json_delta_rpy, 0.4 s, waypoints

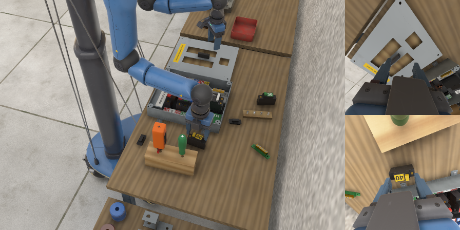R 318 -377 75, 0 0 -100, -90 43 0, 63. L 435 117 123, 0 0 -100, 29 -96 0, 60. Base. Camera 189 -1118 1102, 2 63 -78, 100 -4 0

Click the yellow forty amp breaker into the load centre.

{"right": {"position": {"x": 0.2, "y": 0.1, "z": -16.7}, "rotation": {"roll": -0.5, "pitch": 0.0, "yaw": 0.0}, "grip": 0.25}, "left": {"position": {"x": 0.2, "y": -0.2, "z": -0.1}}, "base": {"forward": 0.1, "left": 0.1, "turn_left": 0.0}}
